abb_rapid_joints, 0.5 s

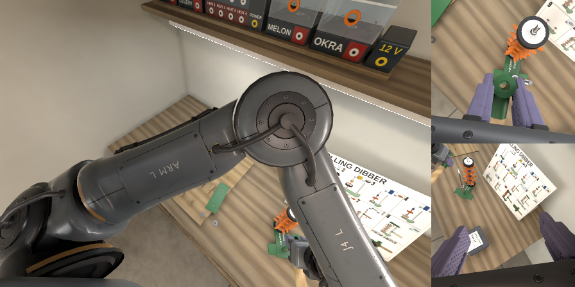R joints 145 64 -132 81 -64 55 -150, 542 -398 553, 30 66 -69, 94 -10 32, 94. L joints 116 -11 -123 99 -72 11 67, 441 19 260, 25 34 -91, 80 -59 0, 27. Torso joints 673. Base. Camera 200 63 839, 32 52 -79, 85 -53 0
T_ROB_R: MoveAbsJ [145.1,64.2,-132.1,80.9,-63.9,54.7,-150.1], vmax, fine, tool0;
T_ROB_R: g_MoveTo 94.0;
T_ROB_L: MoveAbsJ [116.1,-11.0,-123.5,99.4,-72.5,11.2,66.9], vmax, fine, tool0;
T_ROB_L: g_MoveTo 27.2;
Set_torso [672.8];
Set_base [0.0,0.0,0.0];

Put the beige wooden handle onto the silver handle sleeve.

T_ROB_L: MoveAbsJ [114.3,-13.6,-125.4,90.6,-72.1,12.8,62.4], vmax, fine, tool0;
T_ROB_L: g_MoveTo 13.9;
Set_base [0.0,-0.1,0.0];
